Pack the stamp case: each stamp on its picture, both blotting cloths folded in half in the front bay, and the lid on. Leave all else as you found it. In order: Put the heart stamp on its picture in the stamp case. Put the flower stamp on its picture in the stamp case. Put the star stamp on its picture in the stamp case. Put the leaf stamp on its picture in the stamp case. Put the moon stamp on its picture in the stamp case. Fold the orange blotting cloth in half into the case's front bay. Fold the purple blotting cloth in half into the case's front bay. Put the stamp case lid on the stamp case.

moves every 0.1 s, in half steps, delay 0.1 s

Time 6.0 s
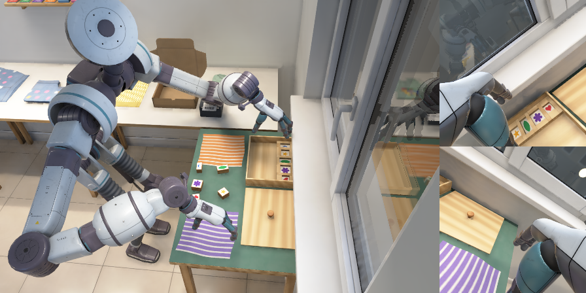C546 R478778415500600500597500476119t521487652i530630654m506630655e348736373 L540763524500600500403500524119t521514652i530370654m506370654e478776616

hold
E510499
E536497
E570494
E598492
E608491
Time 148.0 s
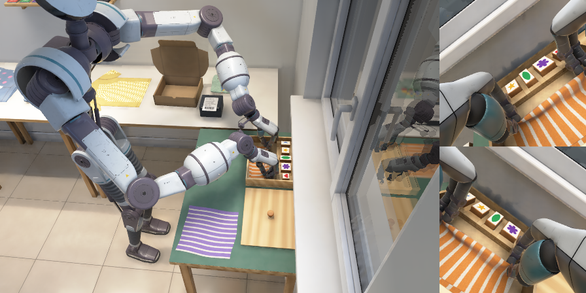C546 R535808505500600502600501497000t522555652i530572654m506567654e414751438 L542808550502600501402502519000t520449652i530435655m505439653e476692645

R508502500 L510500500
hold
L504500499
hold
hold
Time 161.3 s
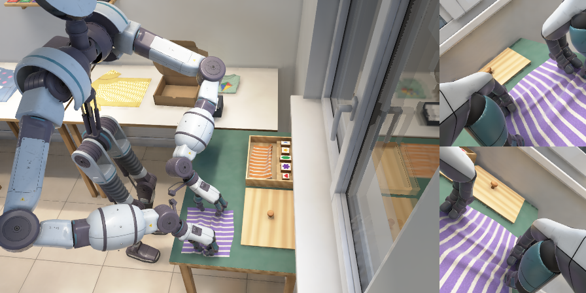C546 R466813416500600498599500487011t522542653i530574654m506573654e339716381 L471812460501600501404500528048t521476653i530408654m506408654e478714569

R500492500
R500486500
R500486500
Rt500496500i500504500m500505500
R500500500t500493500i500507500m500508500
hold
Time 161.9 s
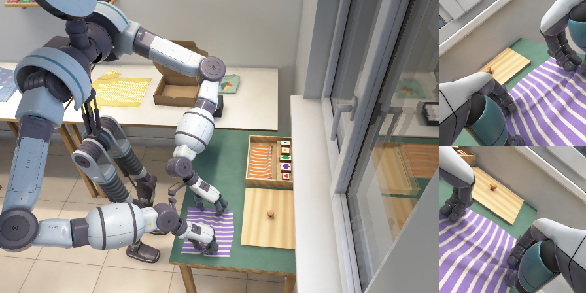C546 R466811416500600498599500487016t521540653i530576654m506576654e339715381 L471812460501600501404500528048t521476653i530408655m506408654e478714569

hold
hold
hold
R500502500
hold
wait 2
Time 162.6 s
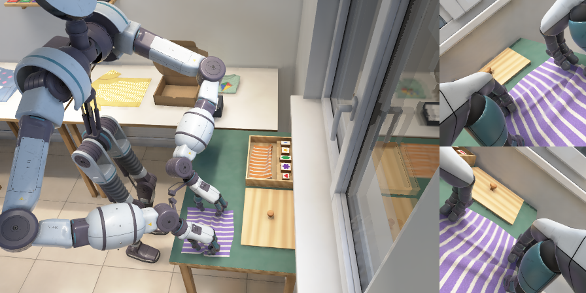C546 R466811416500600498599500487026t521535653i530581654m506581654e339715381 L471812460501600501404500528048t521476653i530408655m506408654e478714569

R501502498500498500500t500497500i500502500m500503500 L498502500
R503504497502496500500t500493500i500506500m500506500 L499504502500502500500
R504504499t500491500i500509500m500509500
R504504499500496498500t500491500i500509500m500508500 L500504502
Ri500505500
hold
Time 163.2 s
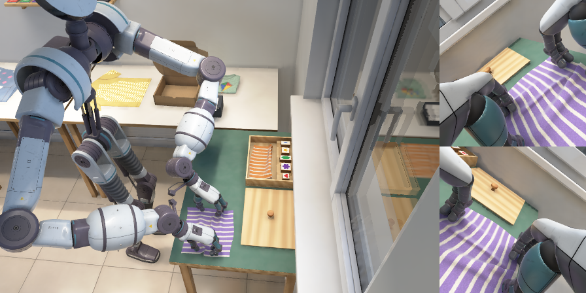C546 R467812415501600498600499490045t521525653i530591654m506591654e339715381 L471812460501600501404500529048t521476653i530408655m506408654e478714569

Rm500501500
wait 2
R500504500 L500504500
R500506500 L500506500
R500508500 L500508500
R500508500 L500508500
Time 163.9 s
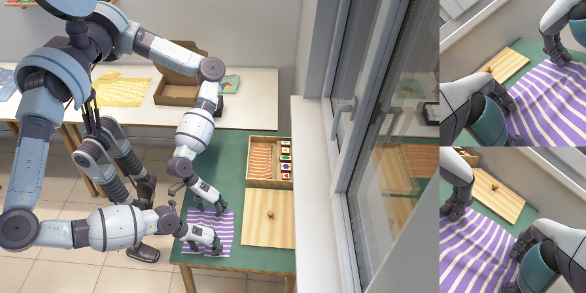C546 R467813415501600499600499491048t521523653i530592654m506592654e339716381 L471813460501600501404500528048t521476653i530408655m506408654e477715569

R500510500 L500510500
R500512498
R500512498t501501501
hold
hold
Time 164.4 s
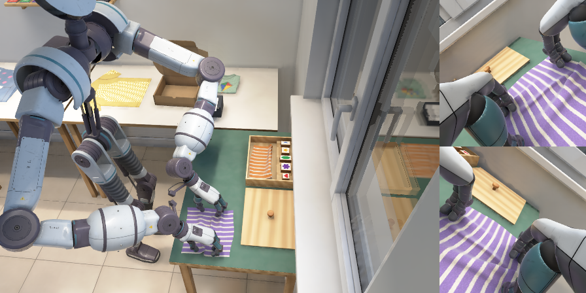C546 R467813415501600498600499491048t521524653i530592654m506592654e340716381 L471813460501600501404500528048t521476653i530408655m506408654e477715569

Rt501502500i500497500m500497500 Lt500497500i500503500m500503500
R500510498t501505500i500496500m500495500 L502508500t500495500i500505500m500505500
R500508498i500496500
R501506498500500500500i500495500m500495500 L502506500m500505500
Rt501505500i500495500m500495500 Lt501500500i500506500m500505500
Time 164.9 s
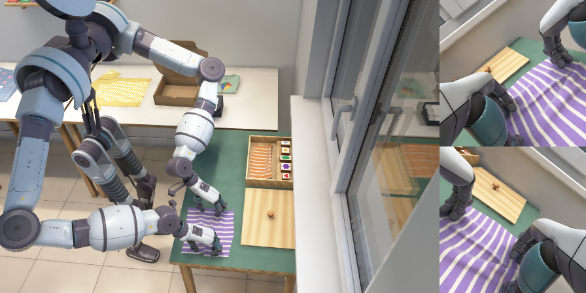C546 R466813415500600499600500491043t521526653i530589654m506588654e340716381 L471813460501600501404500528045t521475653i530408655m506412654e477715569

Rm500495500 Li500506500m500505500
Rt500505500i500495500m500495500 L502506501i500506500m500505500
R500508498t500506500i500495500m500495500 Li500507499m500505500
Rt500507500i500494500m500495500 Li500508499m500505500
Rt500508500i500494500m500495500 Lt500499500i500507499m500505500
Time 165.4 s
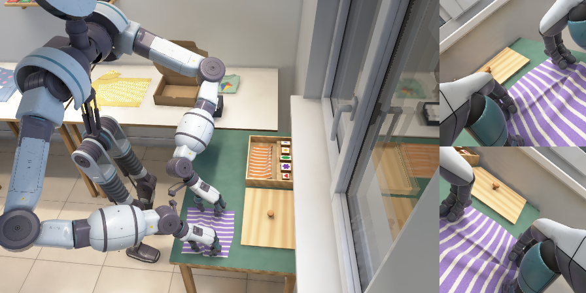C546 R467813415500600499600500491035t521527654i530584655m506580655e340716381 L471813460501600501404501529038t521476653i530415655m506420654e477715569

Rt500509499i500493500m500495500 Li500505500m500505500
Rt500510499i500493499m500495500 Li500504500m500505500
Rt500510499i500492499m500495500 Li500504500m500505500
Rt500507500i500493500m500495500 Li500505500m500505500
Ri500494500m500495500 Li500505500m500505500
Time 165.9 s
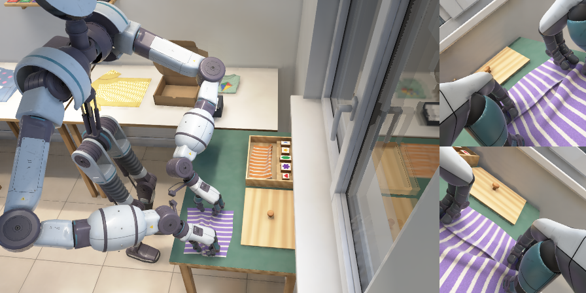C546 R467813415500600499600500491019t521534654i530576655m506573655e340716381 L471813460501600501404500528032t521476653i530421655m506427654e477715569

Rt500508500i500494500m500495500 Li500506500m500505500
Rt500509499i500492499m500495500 Li500508499m500505500
Rt500511499i500492499m500494500 Li500509499m500505500
Rt501512499i500493500m500494500 Li500509499m500505500
Ri500494500m500495500 Lt500496500i500504499m500503500
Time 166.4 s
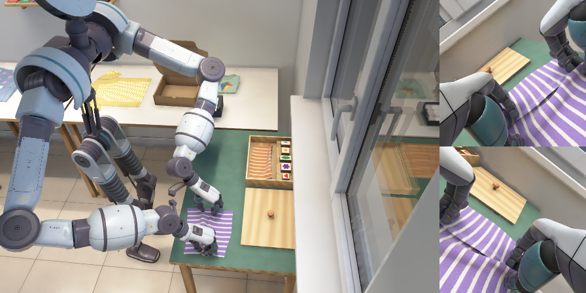C546 R466813416500600499600500491008t521538655i530567655m506564655e340716381 L471813460502600501404501528025t521476653i530426656m506435655e477715569

Rt501514498i500494499 Lt501483498i500511496m501504498
Rt501515498 Lt502470493i499520492m501508495
Rt502522494i499489496m500495497 Lt504463489i499524490m501511494
Rt503535487i499481492m501491495 Lt503473490m500509496
Rt505543481i498476488m501489493 Lt502477492i498515494m500507498
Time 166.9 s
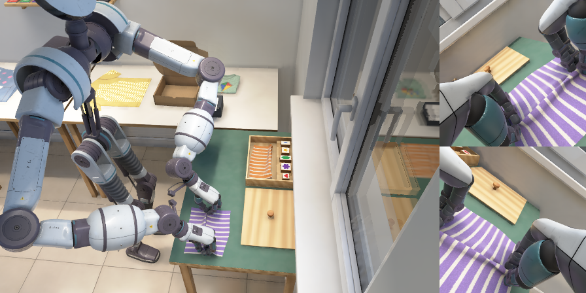C546 R466813416499600499600500491000t521543655i530562655m505560654e340716381 L471814460501600501404501529000t522457650i532440651m506443651e477715569

Ri497477489m501490494 Lt502476491m501507497
Rt505540482i495479490 Lt502476491i494515494
Lt502475490
Li493515493
Lt503475490i494516492
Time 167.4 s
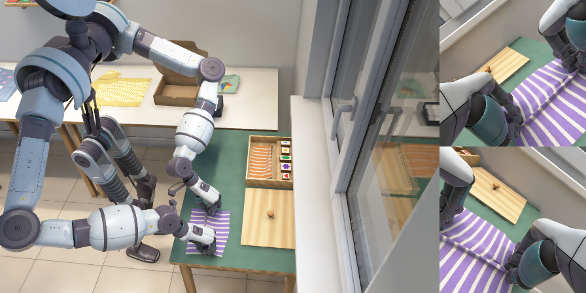C546 R466813416500600499600500491000t519545655i530560654m504558653e340716381 L471813460501600501404501528000t522455651i534442653m507443653e477715569

Lt503475490i495518492
Li498517492
hold
Lt502474490
hold
Li498516492
hold
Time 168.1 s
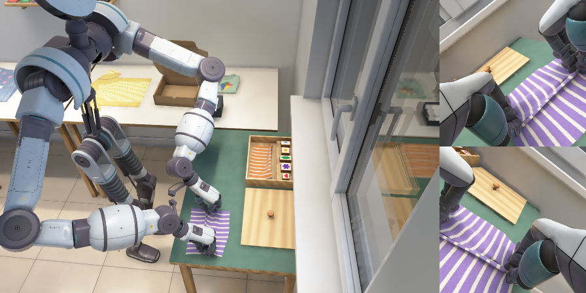C546 R466813416500600499600500491000t519545655i530560654m504558653e340716381 L471813460501600501404500528000t523454651i530445652m507442653e477715569

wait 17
Lt503474489
hold
hold
hold
hold
hold
hold
hold
hold
hold
hold
hold
hold
R501506496 L501502498
R501502496 L501498498
R501496496 L502494500
R501490496 L502488500
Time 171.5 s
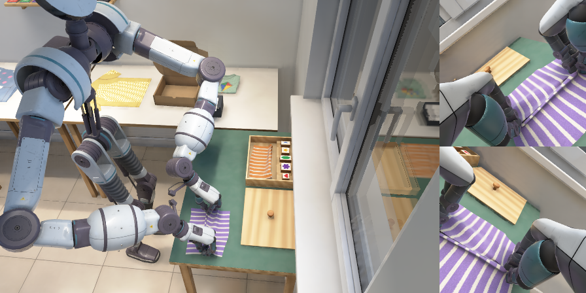C546 R467813415500600499600500491000t519545654i530560654m504558653e340716381 L471813460501600501404500528000t522453651i530445652m507442653e478715570

R500486498 L502482500
R498484500 L500480500
R497484503 L500482500
R496486501 L500486500
R498490499 L500490500
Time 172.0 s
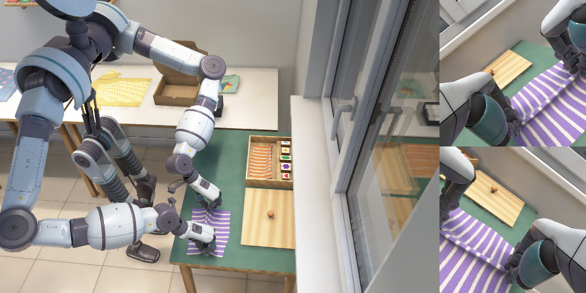C546 R466808416500600498600499491000t519545654i530560654m504558653e339714380 L472808460501600501404501528000t522453651i530445652m507442653e479713570

R500494498 L498494500
R500496500 Le503492497
hold
L500500500
hold
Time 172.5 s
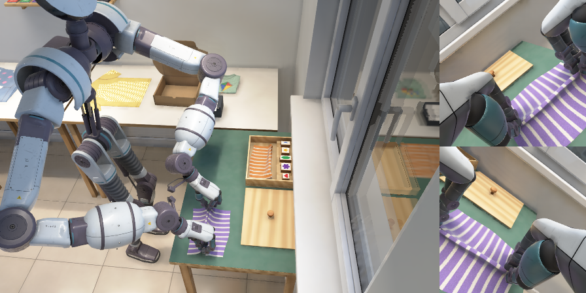C546 R466807415500600498600500491000t519545654i530560654m504558653e339713380 L471807460501600501404500528000t522453651i530445652m507442653e479711570

hold
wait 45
R500490500 L500492500
R500480500 L500480500
R500466500 L500466502
R500458502 L499460504
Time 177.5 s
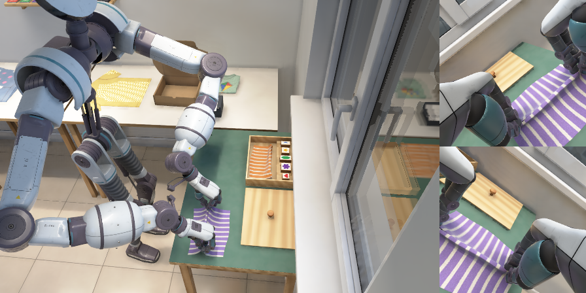C546 R466804415500600498600500491000t519545654i530560654m504558653e338711379 L471803460501600501404500528000t522453651i530445652m507442653e480710571

R502450501 L500450502e512468505
R502446500 L502444501e511462503
R502442501 L504442501e512462505
R503444505 L505446505e511468510
R510454514 L515454511e513472517
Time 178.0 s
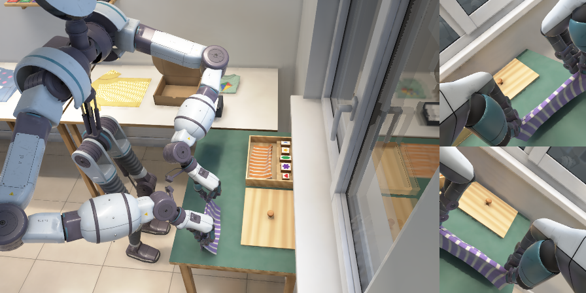C546 R467790416500600498600500490000t519545654i530560654m504558653e337704377 L472790461501600501404501528000t522453651i530445652m507442653e483702573

R520462524 L524462521e513474528
R528476536502498500500 L533476535e512478540
R535484543 L538486544e512482549
R538490546500498500500 L540492546500498500500e509484551
R537496549 L537496549e507488552
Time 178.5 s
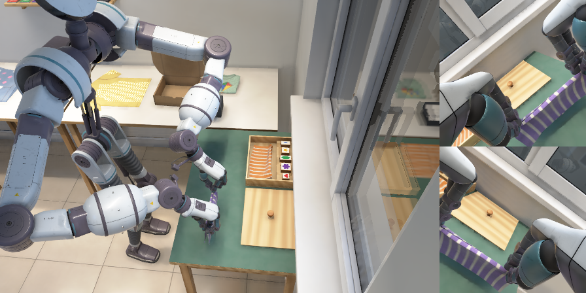C546 R474784425500600499600500492000t519545654i530560654m504558653e344710379 L480784470501600501404500528000t522453651i530445652m507442653e486696583

R535494549500498500500 L535496549e507486554
R529498551500496500500 L531498550e505488554
R525498551 L526500553e503492555
R521494552 L520498555e501490555
R516498556 L514500556500498500500e501490553
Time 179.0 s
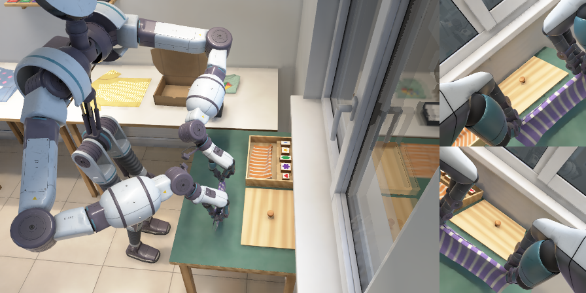C546 R481783438500600499600499494000t519545654i530560654m504558653e354719383 L487783483501600501404501528000t522453651i530445652m507442653e487693597

R514498556 L514498556e499490554
R516498556 L516496556e497488556
R516500556 L516498556e496488559
R516502556 L514500556e496490557
R514500556 L512500557e493492555
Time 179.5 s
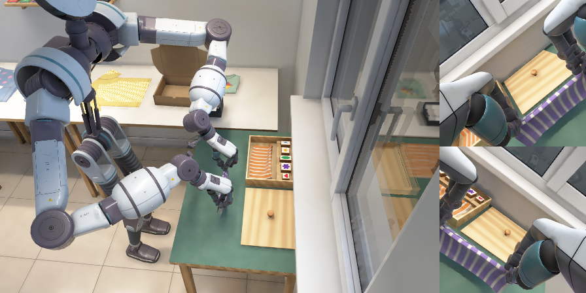C546 R485783452500600499600499494000t519545654i530560654m504558653e363728389 L491783497501600501404501527000t522453651i530445652m507442653e486691611

R514500556 L512502555e491492556
R512500557 L512502555e489490556
R512500557 L512502557e489490556
R510500557 L512502557e487490557
R512502557 L510500557e487490557
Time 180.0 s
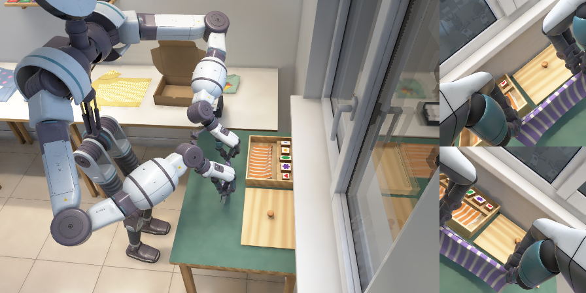C546 R488783466500600499600500494000t519545654i530560654m504558653e372735395 L494783511501600501404501527000t522453651i530445652m507442653e483689626

R513500559 L512498557e485488555
R511502559 L510502557e483490556
R510498557 L512500557e479490557
R510498557 L510500557e479490557
R508500558 L510502557e477490557
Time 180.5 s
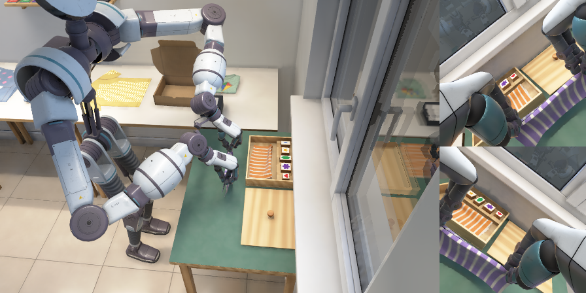C546 R491782481501600499600499494000t519545654i530560654m504558653e381742404 L497783526501600501404501527000t522453651i530445652m507442653e479686640

R508504558 L508504558e477492555
R510500557 L512500557e475488556
R506504558 L511502559e474490554
R506502556 L511500559e472490554
R506500556 L508498558e470490555
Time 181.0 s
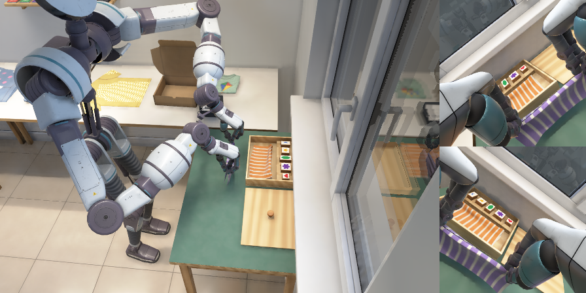C546 R493783496500600499600500494000t519545654i530560654m504558653e389748413 L499784541501600501404501527000t522453651i530445652m507442653e472684654

R508498558 L506498556e469488551
R505500554 L503502555
R503500547 L502502549
R501500537 L501502537
R501500529 L500500527
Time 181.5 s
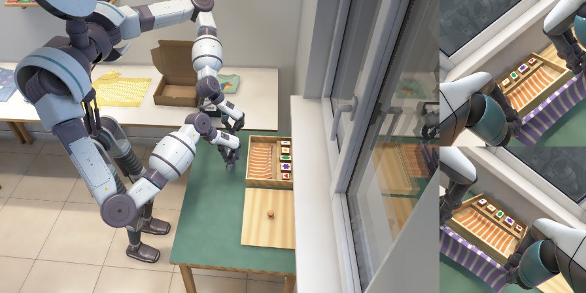C546 R494783509500600499600499494000t519545654i530560654m504558653e396752422 L500783554501600501404501527000t522453651i530445652m507442653e465682666

hold
R499500504 L501500504
hold
hold
hold
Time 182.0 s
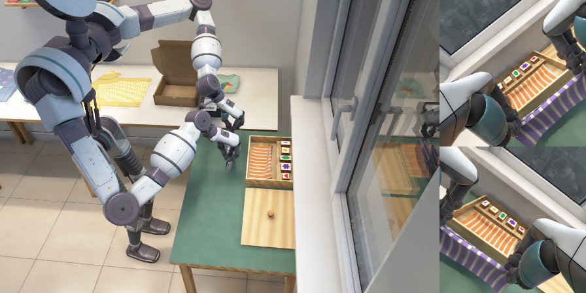C546 R494783511501600499600499494000t519545654i530560654m504558653e397753424 L500784555501600501404501527000t522453651i530445652m507442653e464682668

hold
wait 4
R506502499 L504504501
R510506498 L510506500
R516510498e508494500 L518510500
R520512497 L524512498
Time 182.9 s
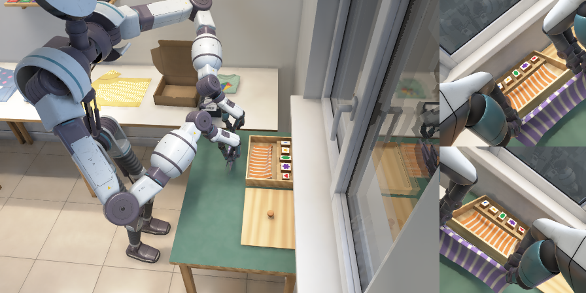C546 R495784510500600499600499494000t519545654i530560654m504558653e398752424 L502784555501600501404501527000t522453651i530445652m507442653e464682667

R526512496 L529516499e508498490
R528514495 L529516499
R532514494 L531514499
R530514495 L529516499
R530514495 L531514499
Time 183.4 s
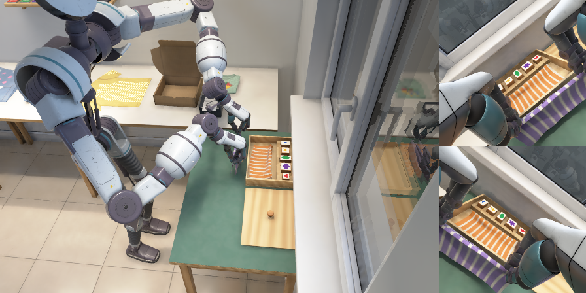C546 R502787509500600499600500494000t519545654i530560654m504558653e400752426 L509788555501600501404500527000t522453651i530445652m507442653e466683664

R530514497 L531512501
R532514494 L531514499
R532514494 L531514499e511500485
R532512494 L532514496
R530512497 L534512496
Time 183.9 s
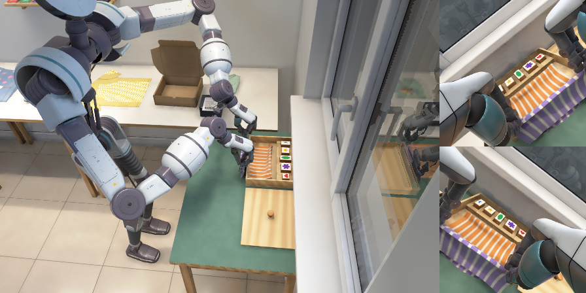C546 R510791509500600499600500494000t519545654i530560654m504558653e404752428 L517792554501600501404500527000t522453651i530445652m507442653e468683661

R530512497 L532512496
R530512497 L532508496
R532512494 L532510496
R532512494e516492504 L532512496
R530514495 L530516497
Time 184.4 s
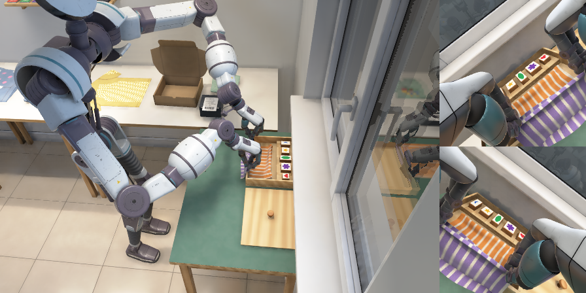C546 R518794507500600499600500494000t519545654i530560654m504558653e407751431 L525795553501600501404500527000t522453651i530445652m507442653e470685657

R528518495 L526516496e510502483
R524520496 L524520496
R522522497 L524522496
R520526497 L520526499
R520526499 L520526499
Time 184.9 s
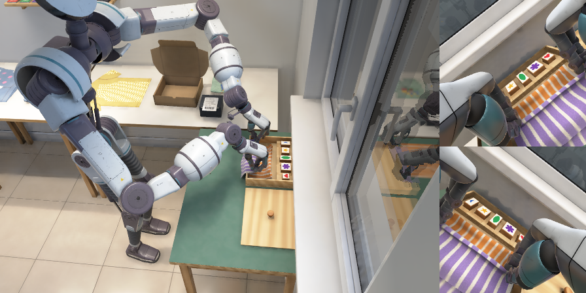C546 R525799506500600499600500494000t519545654i530560654m504558653e410751434 L531800552501600501404500527000t522453651i530445652m507442653e473687653

R522524497 L522524499
R524524496 L522526497
R524522496 L526524498
R524520496 L528520497e509506479
R524516498 L528514497
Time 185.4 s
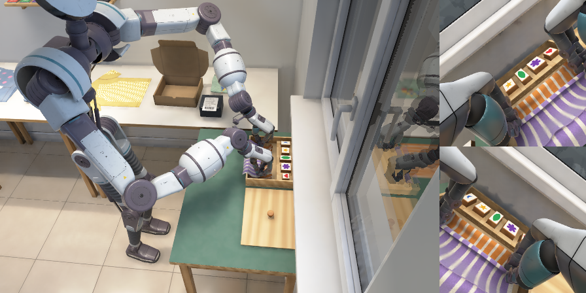C546 R530805506500600499600500494000t519545654i530560654m504558653e412752437 L537806551501600501404500527000t522453651i530445652m507442653e474690648

R522514499 L526510498
R516512498 L518510498
R512508499 L514506499
hold
hold
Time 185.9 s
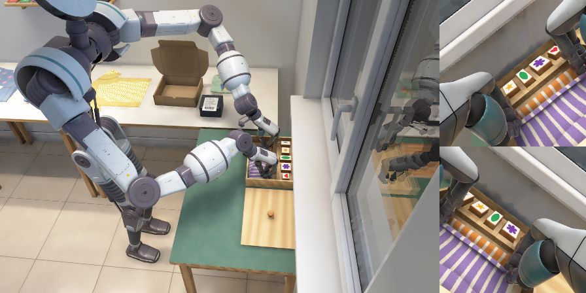C546 R535808505500600499600500494000t519545654i530560654m504558653e414751440 L543809550501600501404501527000t522453651i530445652m507442653e476691645

L500500500
hold
hold
R500500500500498500500
hold
hold
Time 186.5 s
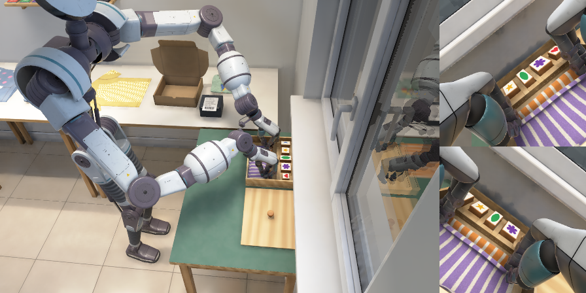C546 R535808505500600499600499494000t519545654i530560654m504558653e414751440 L543809550501600501404501527000t522453651i530445652m507442653e476691645

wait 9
R502500500
R504500499 L502500500
R506500499 L504502499
R508502498 L508502498
R508502498 L510502498
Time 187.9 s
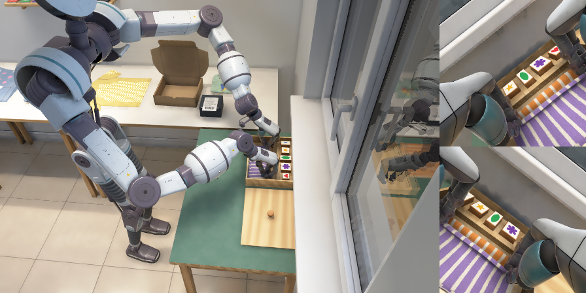C546 R536808505500600499600499494000t519545654i530560654m504558653e415751440 L543809550501600501404501527000t522453651i530445652m507442653e476692645

R510502498 L510502498
R510502498 L510502498
R510502498 L510502500
R510500498 L510502500
R510500498 L508500498
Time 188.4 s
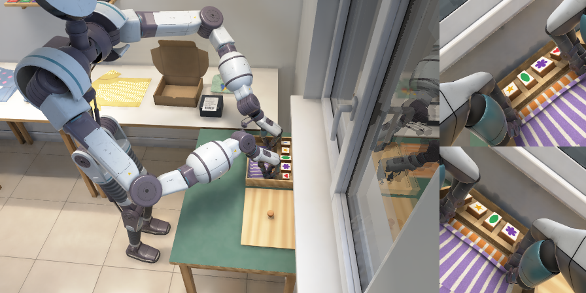C546 R538809505500600499600500495000t519545654i530560654m504558653e416751441 L546809550501600501404501527000t522453651i530445652m507442653e476692643

R506500499 L506500499
hold
hold
hold
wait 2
R502500500
